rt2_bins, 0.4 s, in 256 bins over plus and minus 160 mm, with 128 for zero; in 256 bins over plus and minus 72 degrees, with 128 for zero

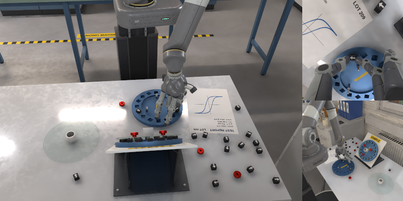R 387 99 782, 4 8 -100, 60 -80 -4, 13, tips 0 -20 176, 30 102 174, 0 17 178, -30 94 176. Base. Camera 1176 -184 1600, -71 15 -69, 20 98 1

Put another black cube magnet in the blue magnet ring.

0 127 129 127 130 125 127 255 128 129 128 128 128 128 128 128 128 128 128 128 128 128 128
